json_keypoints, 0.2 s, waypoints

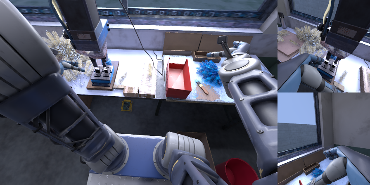R 523 -276 1228, 85 16 -51, 33 -91 25, 81, tips 13 -10 103, 18 89 104, 3 90 105, -11 90 102. L 547 329 1086, 47 -68 -56, -68 -69 26, 81, tips 13 10 103, 18 -89 104, 3 -89 105, -11 -90 102. Camera 133 5 1485, 57 4 -82, 7 -100 0
{"right": {"points": [421.3, -295.7, 1289.4, 506.3, -230.5, 1215.7, 539.2, -322.1, 1241.2], "thumb": [12.5, -10.2, 103.3], "index": [17.8, 89.0, 104.3], "middle": [3.3, 89.5, 105.3], "ring": [-10.6, 89.9, 102.2]}, "left": {"points": [490.3, 410.3, 1152.9, 512.8, 294.3, 1098.4, 581.4, 363.3, 1072.7], "thumb": [12.6, 10.3, 103.3], "index": [17.8, -89.0, 104.3], "middle": [3.4, -89.5, 105.3], "ring": [-10.6, -90.1, 102.1]}}

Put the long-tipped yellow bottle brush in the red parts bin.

{"right": {"points": [421.4, -295.6, 1289.7, 506.5, -230.4, 1216.0, 539.3, -322.0, 1241.5], "thumb": [12.5, -9.3, 103.3], "index": [17.8, 88.0, 104.3], "middle": [3.3, 88.5, 105.3], "ring": [-10.6, 88.9, 102.2]}}
